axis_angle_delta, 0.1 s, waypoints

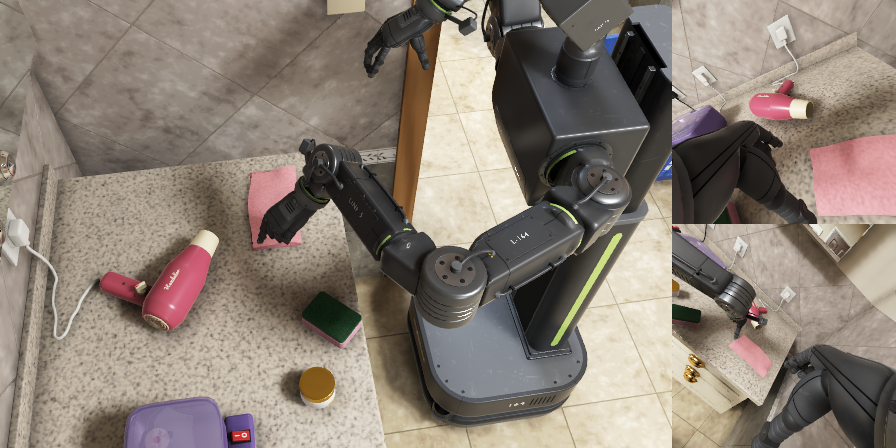R 337 -86 302, 0 0 -100, 100 0 0, 81, tips 13 -10 103, 18 89 104, 3 90 105, -11 90 102, -24 88 86. L 576 76 86, 4 -22 -98, -91 -41 5, 60, tips 13 11 103, 13 -86 105, 5 -37 62, -8 -33 55, -18 -32 50. Camera 582 814 1128, -8 -57 -82, -99 15 0

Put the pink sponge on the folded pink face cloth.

right position: 0.0 0.0 0.0; rotation: -0.01 -0.98 -0.18 0.1
left position: -2.5 6.4 0.0; rotation: 0.49 0.22 0.84 15.9; gripper: 5.9; thumb: 0.0 0.0 0.0; index: 0.0 -0.4 -0.2; middle: 0.0 0.0 0.0; ring: 0.0 0.0 0.0; little: 0.0 -0.1 -0.1
